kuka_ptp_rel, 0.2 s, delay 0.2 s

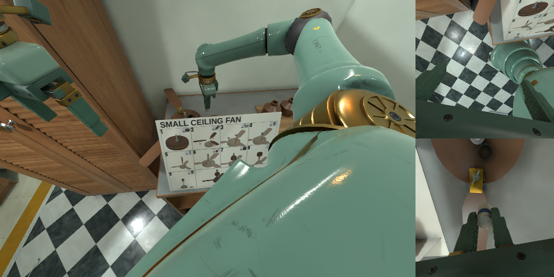R joints 108 64 -122 93 118 -82 -8, 466 -418 954, 0 0 -100, 85 -53 0, 21. L joints 121 12 -89 92 154 -117 58, 404 -4 1208, 0 0 -100, -89 -46 0, 110. Torso joints 367. Base. Head -46 54. Camera 107 -53 1393, 40 -42 -81, -72 -70 0

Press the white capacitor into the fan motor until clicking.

R: PTP_REL {A1 -3.48, A2 -5.05, A3 1.53, A4 -4.84, A5 -0.19, A6 1.64, A7 -4.30}
R: GRIP(0.0)
